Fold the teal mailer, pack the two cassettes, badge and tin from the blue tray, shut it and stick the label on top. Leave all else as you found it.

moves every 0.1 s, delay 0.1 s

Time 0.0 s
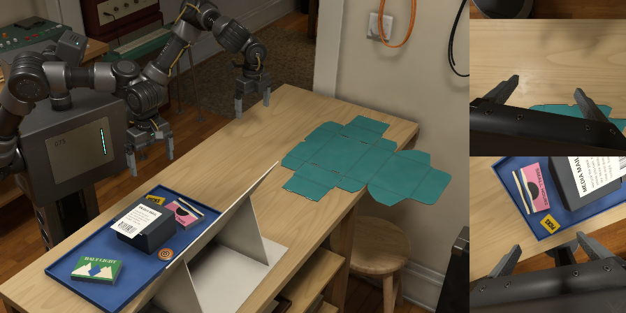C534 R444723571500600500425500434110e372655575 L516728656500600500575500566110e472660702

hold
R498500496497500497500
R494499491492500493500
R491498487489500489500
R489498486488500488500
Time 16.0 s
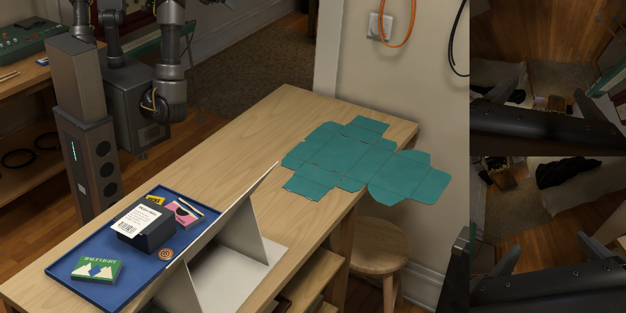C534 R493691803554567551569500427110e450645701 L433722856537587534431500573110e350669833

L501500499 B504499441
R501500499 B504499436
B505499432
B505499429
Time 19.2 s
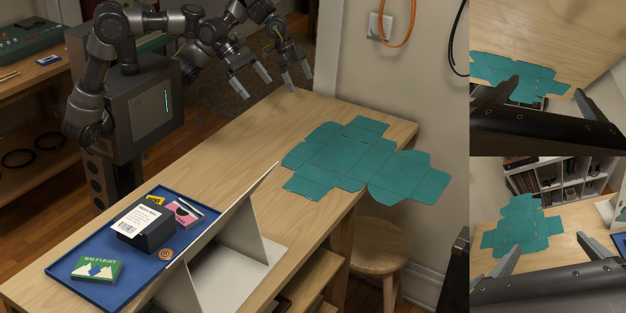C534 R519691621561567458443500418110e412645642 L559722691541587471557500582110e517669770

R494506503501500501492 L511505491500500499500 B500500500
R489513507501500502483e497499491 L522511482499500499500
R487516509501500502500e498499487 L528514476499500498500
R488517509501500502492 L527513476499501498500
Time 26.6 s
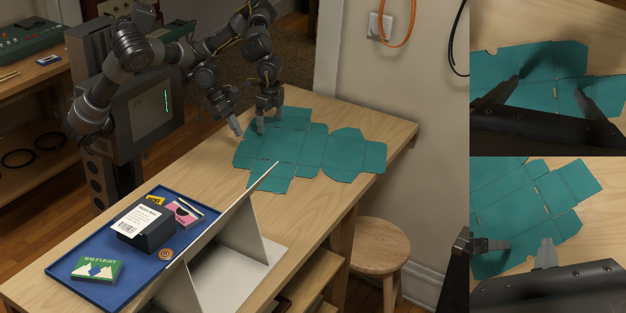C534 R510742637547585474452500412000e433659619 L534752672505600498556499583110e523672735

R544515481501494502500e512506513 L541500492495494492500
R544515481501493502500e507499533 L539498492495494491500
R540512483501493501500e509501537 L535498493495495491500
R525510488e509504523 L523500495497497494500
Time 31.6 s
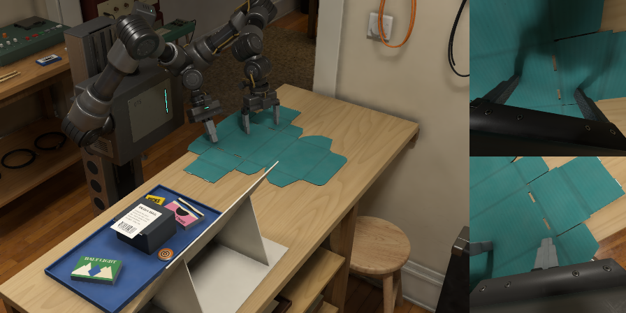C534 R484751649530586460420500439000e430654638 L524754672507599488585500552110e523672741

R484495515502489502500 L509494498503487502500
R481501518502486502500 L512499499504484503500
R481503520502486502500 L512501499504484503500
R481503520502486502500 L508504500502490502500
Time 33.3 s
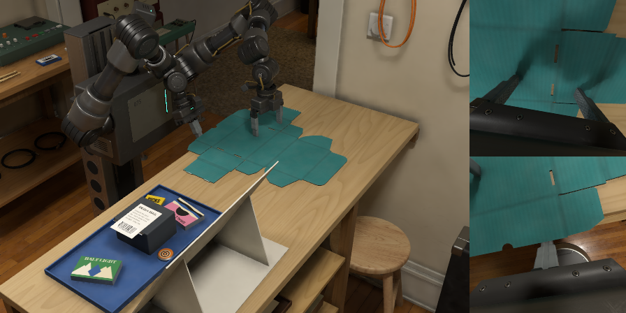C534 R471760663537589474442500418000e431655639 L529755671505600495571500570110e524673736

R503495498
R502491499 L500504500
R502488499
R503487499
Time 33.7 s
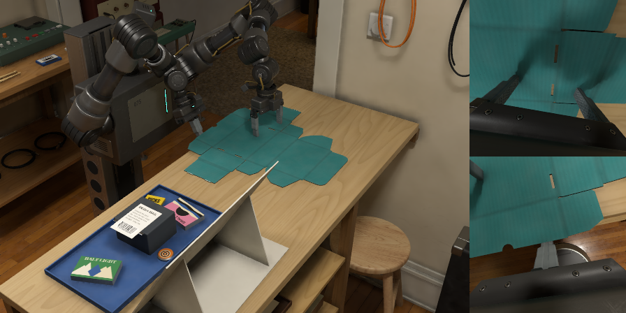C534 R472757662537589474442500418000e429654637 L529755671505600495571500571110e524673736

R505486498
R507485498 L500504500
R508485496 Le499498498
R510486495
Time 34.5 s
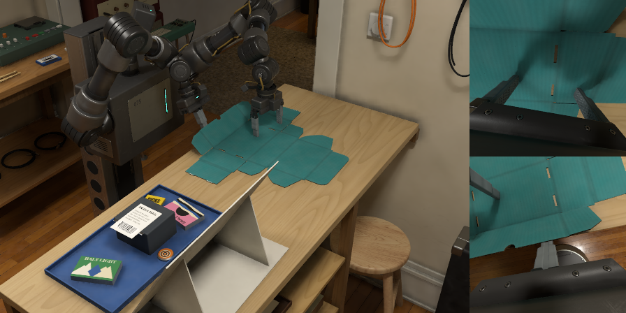C534 R477747658537589474442500418000e423651632 L529755671505600495570500571110e523673736

R513491492
R513493492
R513495492
R512496493
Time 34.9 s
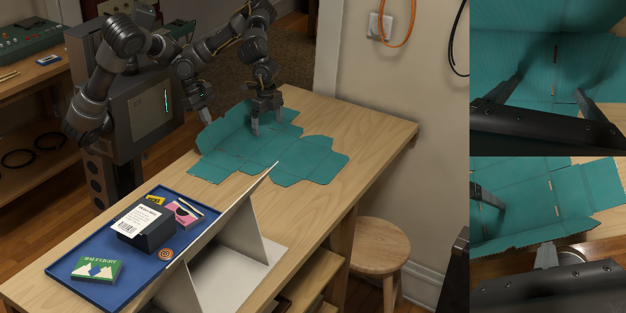C534 R481744655537589474442500418000e423651630 L529755671505600495570500571110e523673736

R512497493
R513498493
R512499493
R511500493
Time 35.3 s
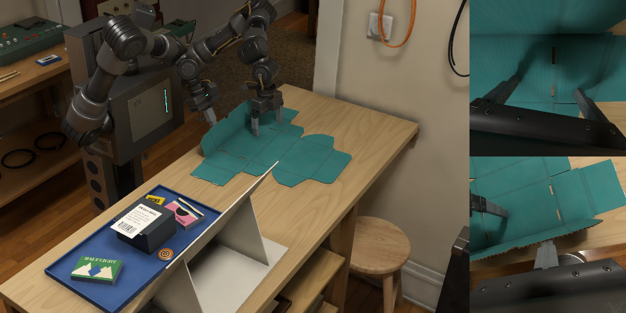C534 R486743653537589474442500418000e424652628 L529755671505600495570500571110e523673736

R510501494
R509501495
R507501497
R505501497
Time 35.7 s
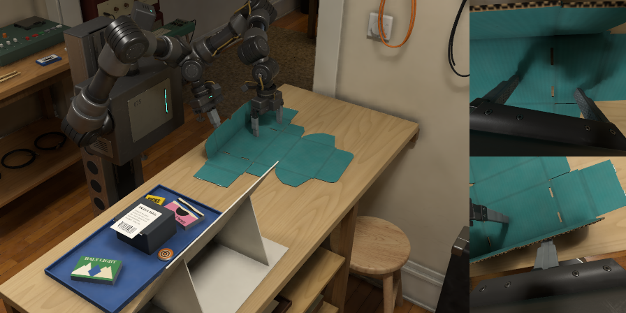C534 R488743651537589474442500418000e426653627 L529755671505600495570500571110e523673736

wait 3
R502501500 L500506501
L500508501
R505499499 L500509501
R508498498500499500500
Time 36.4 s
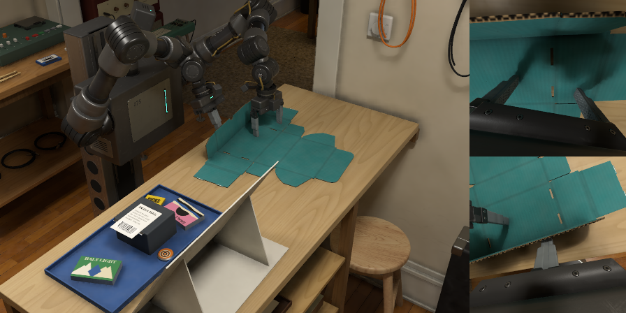C534 R489743650537589474442500418000e426653627 L529755671505600494570500571110e523673736

R511498497
R512500498
R513501499500500499500
R513502499
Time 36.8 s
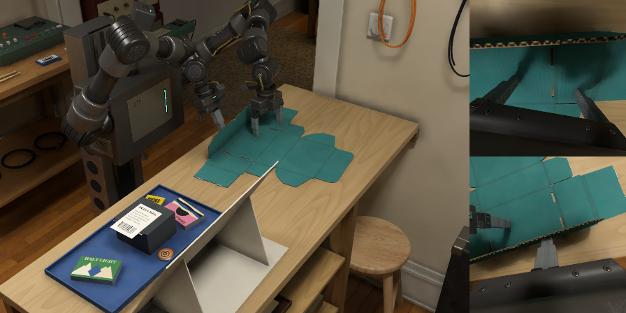C534 R492743649537589474443500418000e428654627 L529755671505600495570500571110e523673736

R512503499
R510503499
hold
R504502501
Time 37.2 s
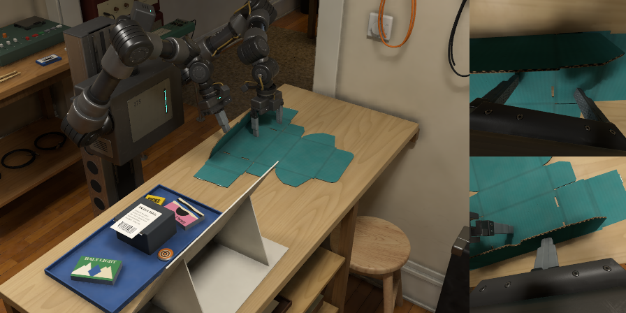C534 R495743648537589474443500418000e429655627 L529755671505600495570500571110e523673736

hold
hold
hold
R496499504
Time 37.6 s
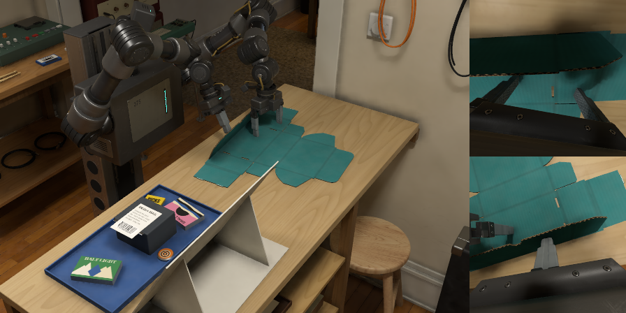C534 R495743648537589474443500418000e429655627 L529755671505600495570500571110e523673736

R489498506
R485498508
R485500508
R485503508
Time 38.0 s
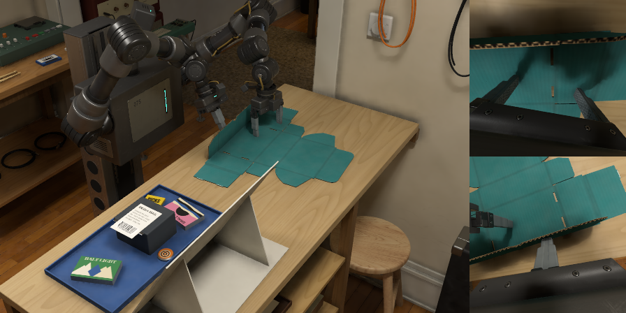C534 R490743651538589474443500418000e427653628 L529755671505600495570500571110e523673736

R486505507e495496505
R491504505
hold
hold
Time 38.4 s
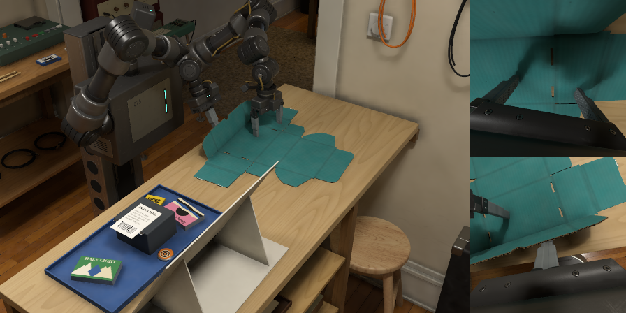C534 R486744654538589474443500418000e425652629 L529755671505600495570500571110e523673736

R501501500
hold
R499503502
R494506505
R490510507
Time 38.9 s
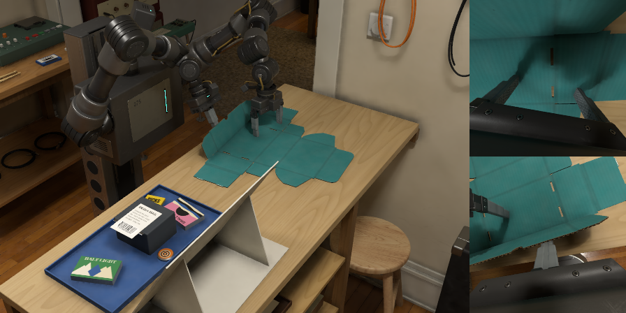C534 R485744654538589474443500418000e426652629 L529755671505600495570500571110e523673736

R489512507
R492510506
R496506503
hold
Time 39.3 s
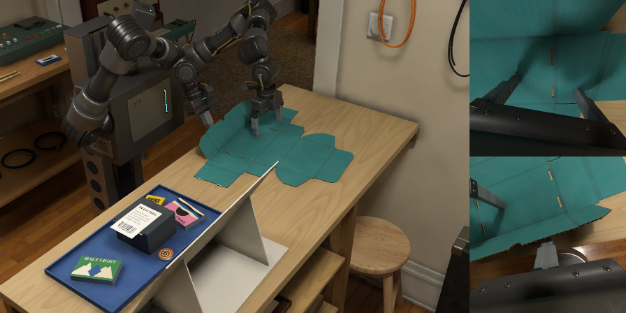C534 R481748657538589474443500418000e427653631 L529755671505600495570500571110e523673736

hold
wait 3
R502500499
hold
R502500500
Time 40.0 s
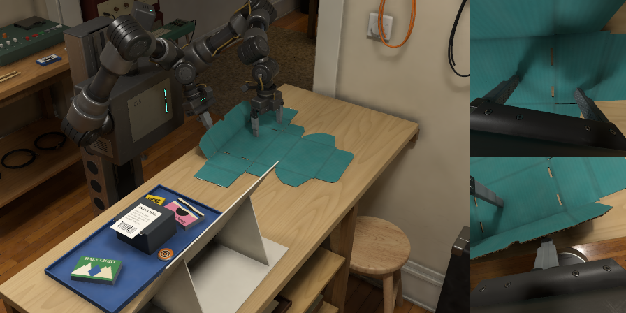C534 R481749657538589474443500418000e427653631 L529755671505600495570500571110e523673736

hold
hold
hold
L500501501
L502494499501500501500
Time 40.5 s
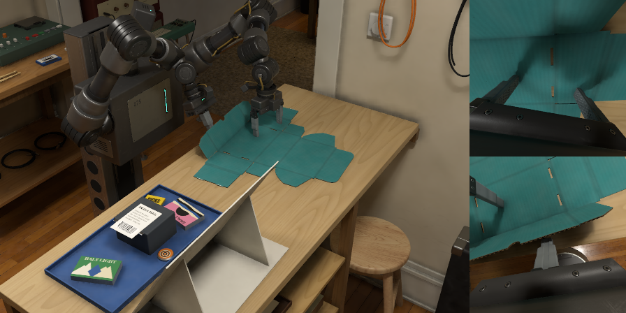C534 R482749657538589474443500418000e427653631 L529755671505600495571500571110e523673736

L510492494501496501500
R500500500 L516494489501493501500
L514502490
R501500499 L507508495500498500500
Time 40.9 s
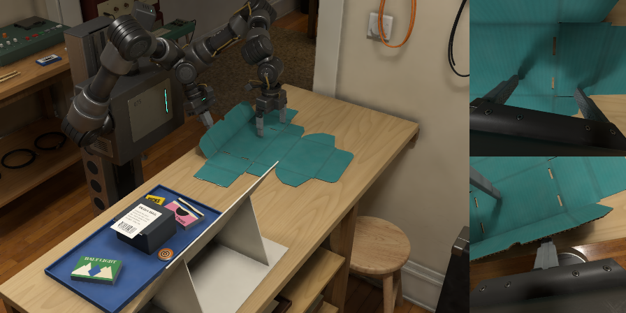C534 R482749657538589474443500418000e427653631 L534753668504600497566500575110e522673732

R505496497 L501511499
R509491495 L499509500
R513489493 L499507500
R515490492
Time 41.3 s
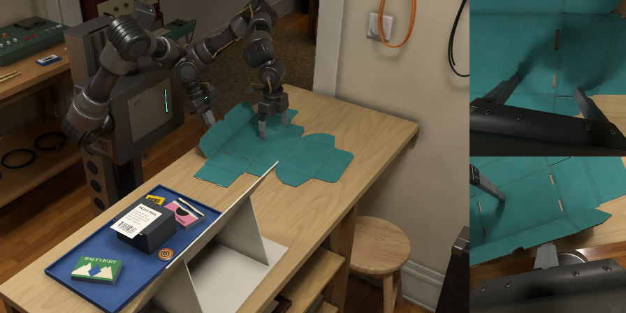C534 R485746655537589474443500418000e426653630 L534755667505600496565500576110e524674731

R517492492
R518494491
R518497491
R518499492
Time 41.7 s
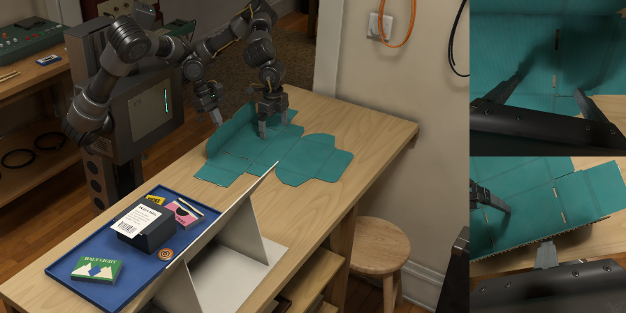C534 R491743652537589474443500418000e427654628 L534755667505600496565500576110e523674731

R517502492
R517503492
R516505493
R515507493e507505501
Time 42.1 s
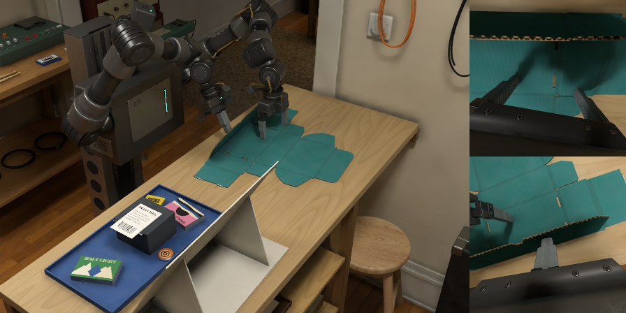C534 R497744648537589474443500418000e431656627 L534755667505600496565500576110e524674731

R514509493
R513510493
R512510494
R511511495 L499508500
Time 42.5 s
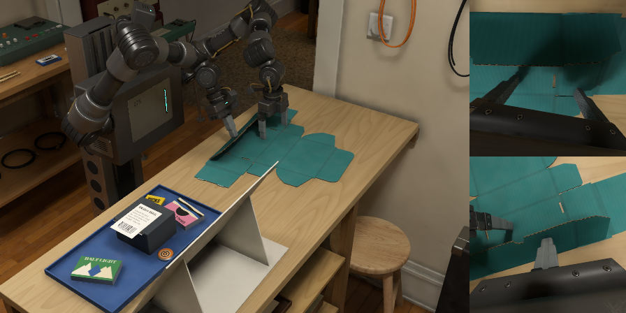C534 R501747646537589474443500418000e433658626 L534755667505600496565500576110e524674731

R510511496
R510512496
R509512495
R508512496
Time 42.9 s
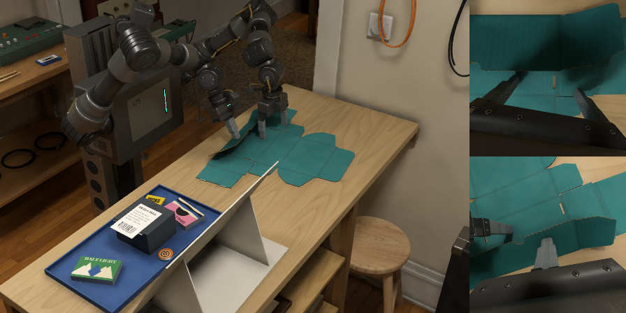C534 R503748645538589474443500418000e435659626 L534755667505600496565500576110e524675731

hold
R507511497
hold
hold
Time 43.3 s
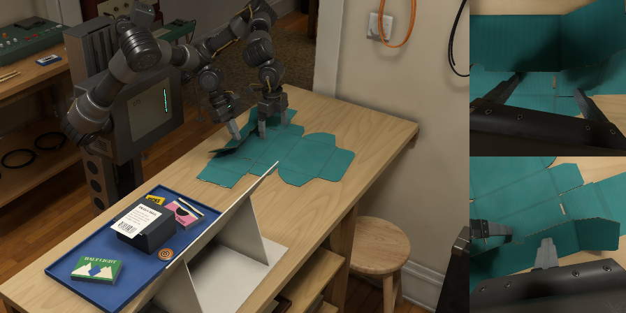C534 R503749645538589474443500418000e435660626 L534755667505600496565500576110e524675731

hold
hold
hold
R505507498
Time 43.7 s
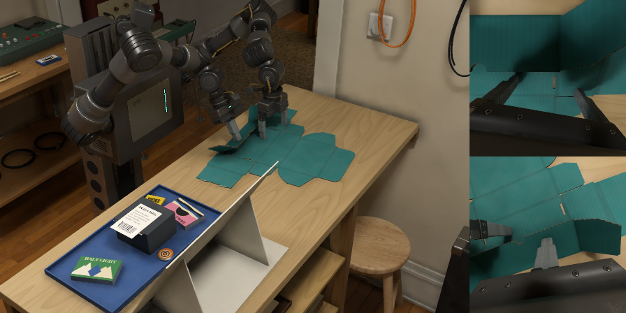C534 R504749645538589474443500418000e436660626 L534755667505600496565500576110e524675731

hold
L500508499501501501500
hold
hold
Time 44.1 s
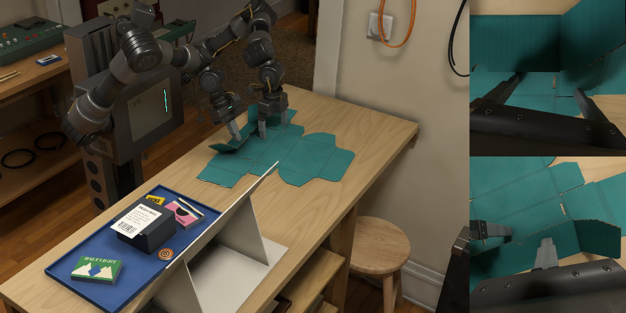C534 R504750645537589474443500418000e436660626 L534755667505600496565500576110e524674731

hold
hold
hold
hold
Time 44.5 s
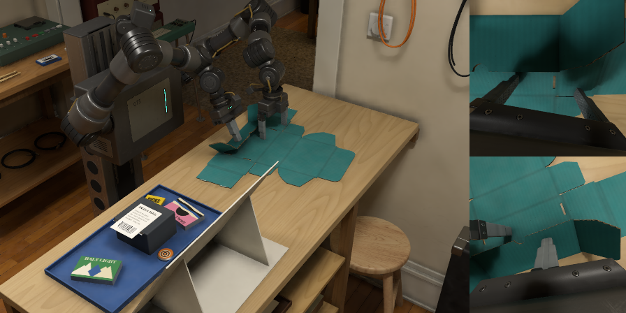C534 R504750645537589474443500418000e436660626 L534755667505600496565500576110e524674731

hold
R501499498500498500500
R497493499500497500500
R493490500
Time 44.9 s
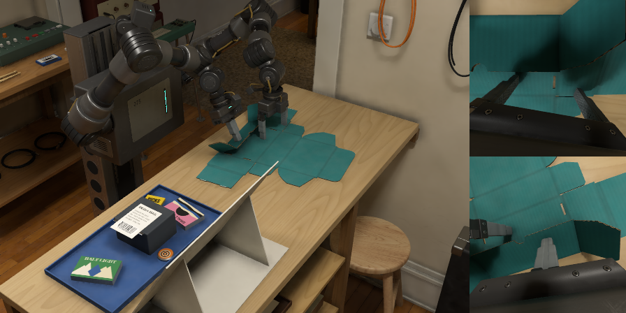C534 R503748645538589475445500417000e434659625 L534755667504600496565500576110e523674731

R489490502500499500500
R487491505
R485492507
R485494508
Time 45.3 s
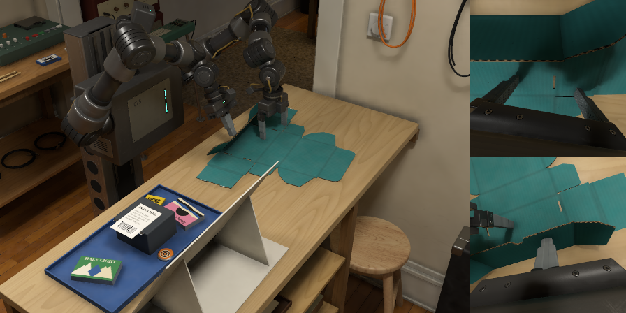C534 R498744647538589475446500416000e430656625 L534755667504600496565500576110e523674731

R485497507500500500500
R485499507
R485501507
R485503507
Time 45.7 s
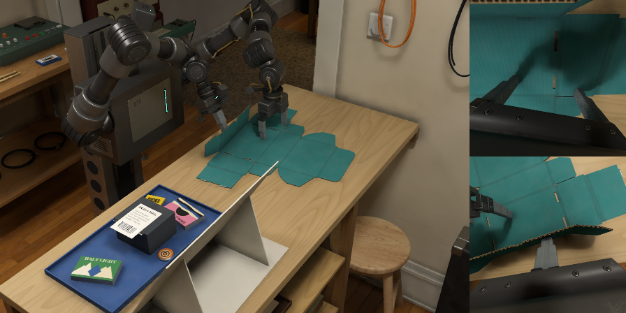C534 R491743650539589475446500416000e427654626 L534755667504600496565500576110e523674731

R485505506
R491504503
R497502501
hold
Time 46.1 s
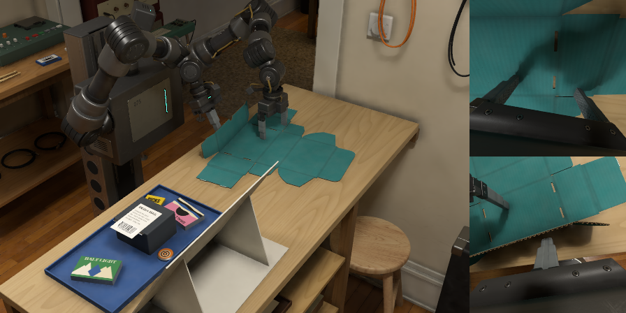C534 R487744652538589475446500416000e426653627 L534755667504600496565500576110e523674731

hold
R497501497503505501500
R493501495507511502514
R491501493509514503506e496500487
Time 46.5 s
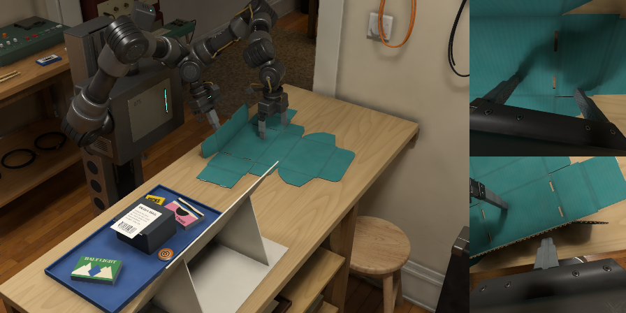C534 R486744652536590477440503420000e425653625 L534755667504600496565500576110e523674731

R492501493509514503507
R492500494509514503500
R492500494509514503497
R492501494509514503500
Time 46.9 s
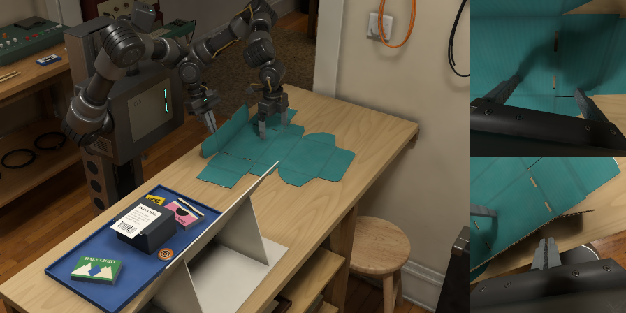C534 R482744649529594482425510435007e424654618 L534755667504600496565500576110e523674731

R492501494509514503500
R493501494509514503500
R493501494508514503503
R493501494508514503500
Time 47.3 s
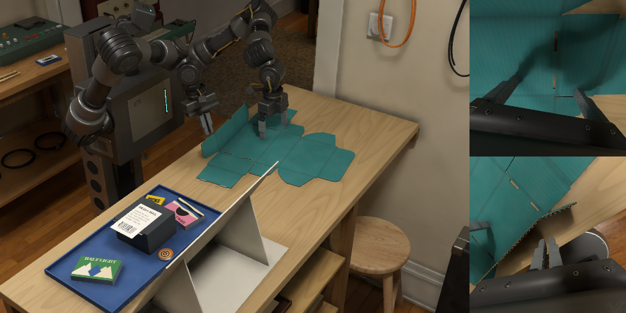C534 R479744647523597489413515452009e422655611 L534755667504600496565500576110e523674731

R493501495509513503500
R493501494509513503500
R493501494509514503510
R493503494509514503500
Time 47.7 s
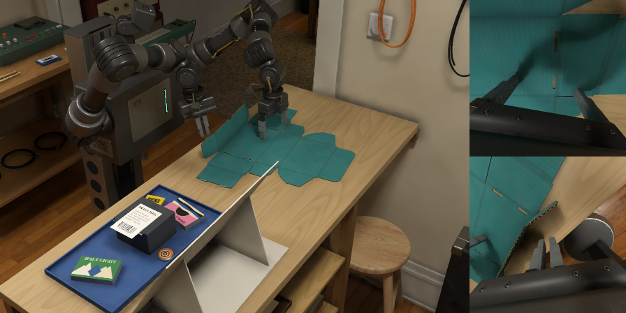C534 R475744645518598497405516472019e421658603 L534755667504600496565500576110e523674731

R493504494509514503509
R493505493509514503500
R494505493508514503508
R495505493508513503500
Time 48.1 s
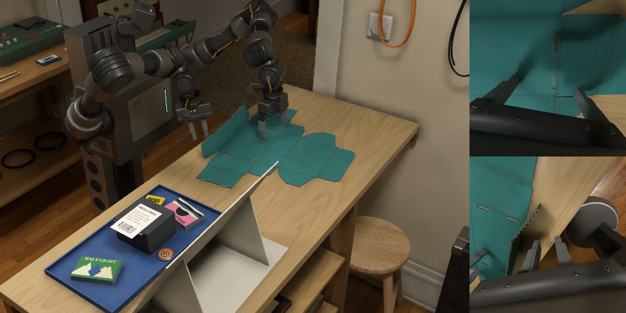C534 R472746643515599506401515493036e419662594 L534755667504600496565500576110e523674731

R496505493509514503509
R496505493509514503500e492510479
R495505493509514503509
R495504494509513503500
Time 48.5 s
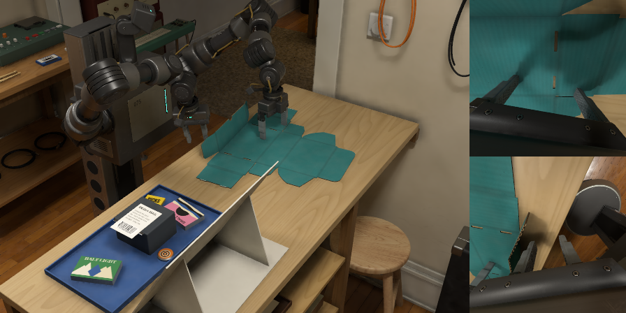C534 R470748641514598515402512514054e416666585 L534755667504600496565500576110e523674731

R495504494509514503509
R495505494509514503500
R495505494509514503509
R495504494509513503500
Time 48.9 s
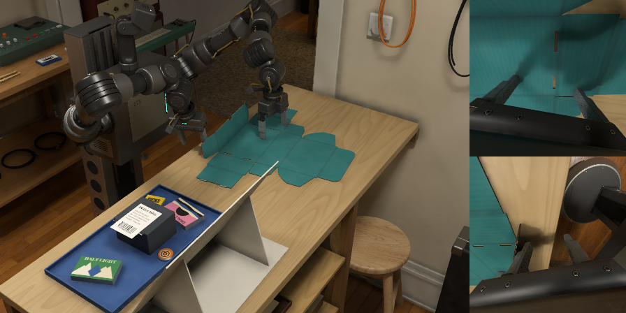C534 R467749639514596525406505534072e412672577 L534755667504600496565500576110e523674731

R496503494508513503500
R498503495505508502500
hold
hold
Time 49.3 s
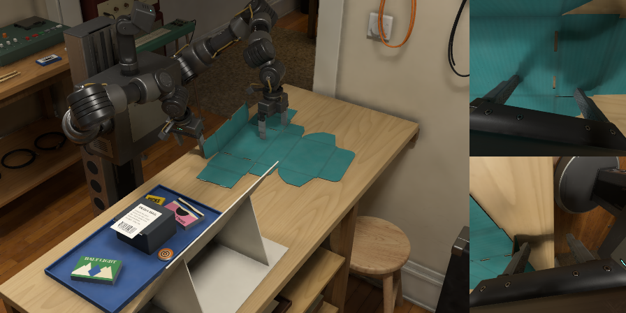C534 R466750637516594531411500545072e409676572 L534755667504600496565500576110e523674731

R501500500500500500500
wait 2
R504501493
R508500486
R513500484
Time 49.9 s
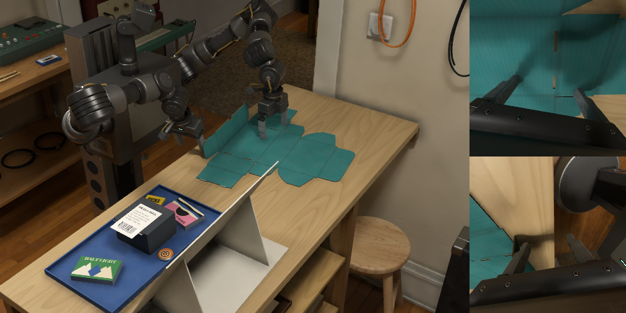C534 R466750636516594530411500545072e408677571 L534755667504600496565500576110e523674731

R516501486
R518501490e506500503
R520501493
R520500497
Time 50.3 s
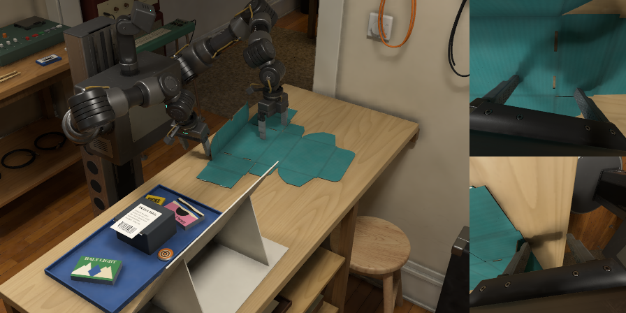C534 R472750630516594531411500545072e410677572 L534755667504600496565500576110e523674731

R520500500
R520500503
R519500506
R518501510
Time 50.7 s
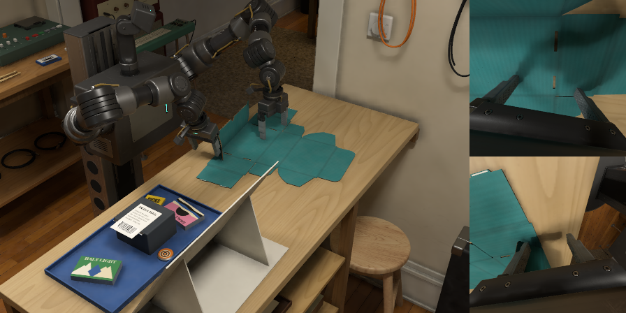C534 R480750631515594531411500545072e416677575 L534755667504600496565500576110e523674731

R516502513
R517501513
R516501513
R511501513
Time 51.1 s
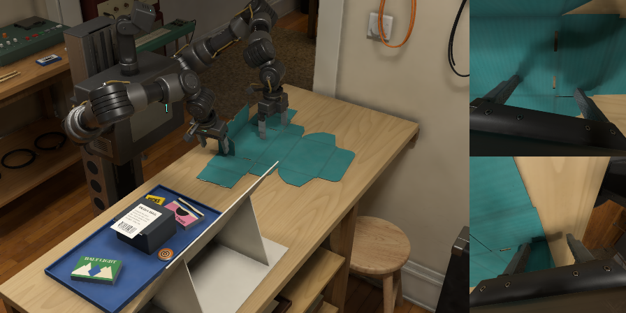C534 R487750635516594530411500546072e423677579 L534755667504600496565500576110e523674731

R505501514
hold
R501501503
R501501500
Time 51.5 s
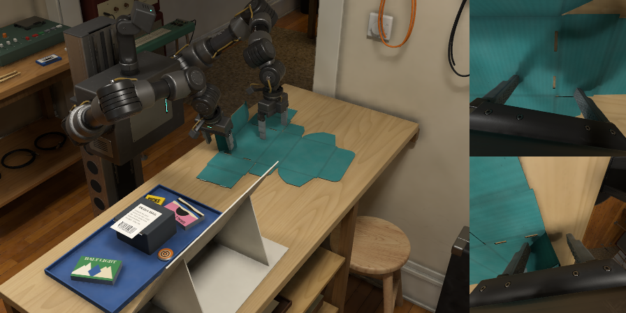C534 R489750639516594530411500546072e425677581 L534755667504600496565500576110e523674731

hold
hold
R503501501500500500497
R505501503500500500508
R506500504
